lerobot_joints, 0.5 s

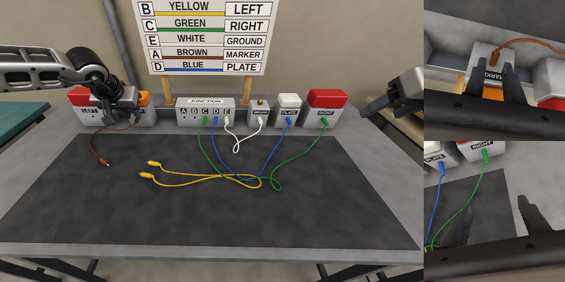R joints 124 83 -108 116 -97 77 34, 449 -384 172, 50 -1 -86, -2 -100 0, 66. L joints 109 46 -119 92 -99 55 50, 584 253 74, 48 -1 -88, 2 100 0, 24. Torso joints 350. Base. Head 0 43. Camera 123 0 387, 73 0 -68, 0 -100 0
{"right_j1.pos": 124.0, "right_j2.pos": 83.4, "right_j3.pos": -108.1, "right_j4.pos": 115.5, "right_j5.pos": -96.6, "right_j6.pos": 77.3, "right_j7.pos": 34.0, "right_grip.pos": 60, "left_j1.pos": 109.2, "left_j2.pos": 46.1, "left_j3.pos": -118.5, "left_j4.pos": 92.3, "left_j5.pos": -99.4, "left_j6.pos": 54.8, "left_j7.pos": 49.6, "left_grip.pos": 21, "t1.pos": 350.3, "forward.pos": 0.0, "left.pos": 0.0, "turn_left.pos": 0.0, "pan.pos": 0.0, "tilt.pos": 42.9}

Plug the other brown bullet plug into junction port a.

{"right_j1.pos": 124.0, "right_j2.pos": 83.4, "right_j3.pos": -108.1, "right_j4.pos": 115.5, "right_j5.pos": -96.6, "right_j6.pos": 77.3, "right_j7.pos": 34.0, "right_grip.pos": 60, "left_j1.pos": 111.4, "left_j2.pos": 57.0, "left_j3.pos": -117.3, "left_j4.pos": 102.9, "left_j5.pos": -96.1, "left_j6.pos": 52.9, "left_j7.pos": 32.4, "left_grip.pos": 21, "t1.pos": 350.3, "forward.pos": -0.1, "left.pos": 0.0, "turn_left.pos": 0.0, "pan.pos": 0.0, "tilt.pos": 42.9}
